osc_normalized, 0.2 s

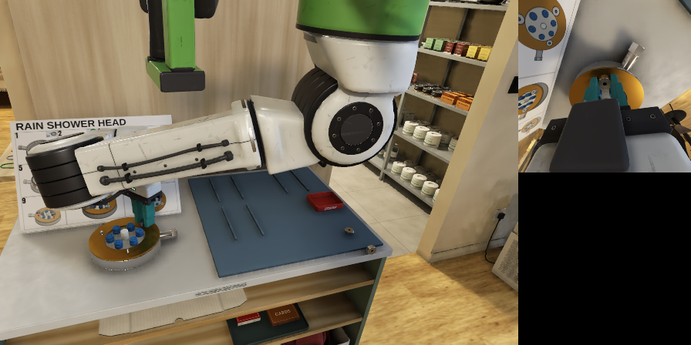R 775 212 910, 0 0 -100, -82 -58 0, 23. Base. Camera -5 287 1463, 78 -41 -47, -43 -90 7

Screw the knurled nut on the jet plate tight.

[0.001, 0.000, 0.000, -0.001, 0.009, -0.624, 0.68, 0.000, 0.000, 0.000]
